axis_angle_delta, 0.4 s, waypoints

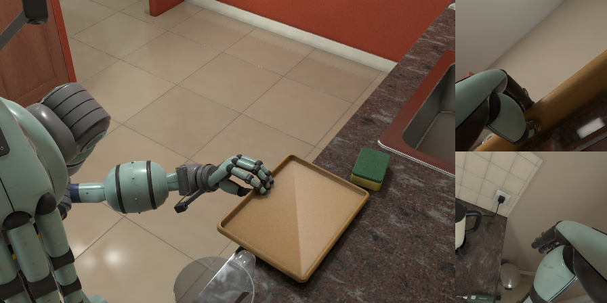R 392 -59 440, 0 -1 -100, 93 -36 1, 96, tips 15 -12 123, 21 106 124, 4 106 125, -13 107 122. L 312 464 12, 99 7 -8, -8 -2 -100, 0, tips 15 -40 123, 22 -54 124, 5 -54 123, -12 -56 121. Camera 661 -182 787, -42 61 -67, 82 58 2

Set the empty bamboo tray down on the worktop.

right position: 0.0 0.0 0.0
left position: 0.0 -0.1 -0.8; rotation: -0.45 -0.89 0.11 0.6; thumb: 0.0 0.1 0.0; index: 0.1 0.0 0.0; middle: 0.0 -0.1 0.0; ring: 0.0 -0.1 0.0
